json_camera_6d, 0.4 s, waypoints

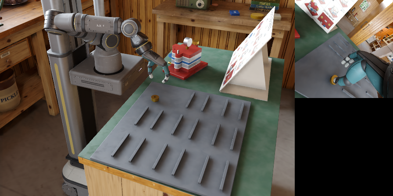R 42 -79 1133, 1 83 55, 88 26 -40, 45, tips 13 11 104, 18 68 105, 3 68 105. Base. Camera 657, -1 -84 -55
{"arm": {"position": [0.042, -0.079, 1.133], "rotation": [0.475, -0.488, 0.732, 0.880, 0.257, -0.399], "gripper": 0.045, "thumb": [0.013, 0.011, 0.104], "index": [0.018, 0.068, 0.105], "middle": [0.003, 0.068, 0.105]}, "base": [0.000, 0.000, 0.000]}

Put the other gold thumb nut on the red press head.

{"arm": {"position": [0.029, -0.033, 1.137], "rotation": [0.444, -0.497, 0.746, 0.896, 0.239, -0.374], "gripper": 0.045, "thumb": [0.013, 0.010, 0.104], "index": [0.018, 0.068, 0.105], "middle": [0.003, 0.068, 0.105]}, "base": [0.000, 0.000, 0.000]}
